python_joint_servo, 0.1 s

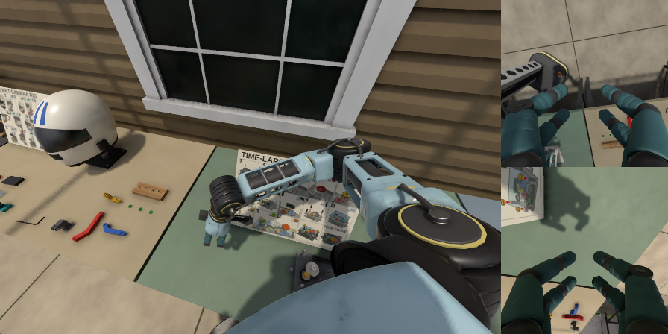R joints 61 43 -87 124 -123 74 113, 368 -50 125, 13 23 -96, -86 51 0, 21, tips 19 -18 131, 19 19 132, -19 18 131, -19 -19 131. L joints 96 120 -67 127 -75 113 44, 237 474 371, 0 0 -100, 82 57 0, 40, tips 19 28 131, 19 -28 131, -19 -28 131, -19 27 131. Torso joints 797. Base. Head -30 48. Camera 123 -35 675, 58 -34 -74, -50 -87 0
right.servo_j([1.073, 0.742, -1.520, 2.167, -2.142, 1.287, 1.975])
right.gripper.move(0.021)
right.move_thumb(0.019, -0.018, 0.131)
right.move_index(0.019, 0.019, 0.132)
right.move_middle(-0.019, 0.018, 0.131)
right.move_ring(-0.019, -0.019, 0.131)
left.servo_j([1.671, 2.093, -1.177, 2.208, -1.313, 1.977, 0.768])
left.gripper.move(0.040)
left.move_thumb(0.019, 0.028, 0.131)
left.move_index(0.019, -0.028, 0.131)
left.move_middle(-0.019, -0.028, 0.131)
left.move_ring(-0.019, 0.027, 0.131)
torso.move(0.797)
base.move(0.000, 0.000, 0.000)
head.move(-0.524, 0.838)

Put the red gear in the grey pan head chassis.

right.servo_j([1.072, 0.751, -1.521, 2.178, -2.145, 1.285, 1.977])
right.gripper.move(0.020)
left.servo_j([1.675, 2.100, -1.172, 2.218, -1.308, 1.981, 0.773])
left.move_ring(-0.019, 0.029, 0.131)
base.move(0.019, 0.019, 0.000)
